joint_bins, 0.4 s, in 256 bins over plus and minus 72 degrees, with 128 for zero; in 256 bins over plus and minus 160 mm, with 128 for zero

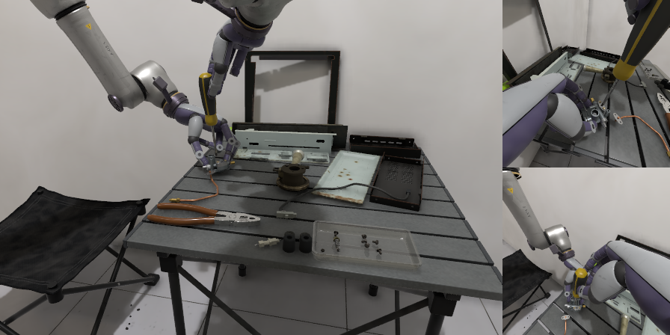R joints -3 68 99 -78 -27 40, 572 22 195, -16 36 -92, 68 72 16, 16, tips 15 35 137, 24 73 138, 6 62 138, -11 29 81. L joints 17 95 62 -111 -35 83, 601 62 23, -30 -55 -78, -88 48 0, 30, tips 17 -29 136, 24 -73 137, 5 -79 137, -11 -28 70. Camera 145 -487 320, 66 63 -40, 69 -72 -1

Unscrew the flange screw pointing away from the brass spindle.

115 126 140 211 119 87 34 128 128 128 128 128 128 128 128 128 128 128 131 128 128 128 128 128 128 37 128 127 128 128 128 128 128 128 128 128 128 128
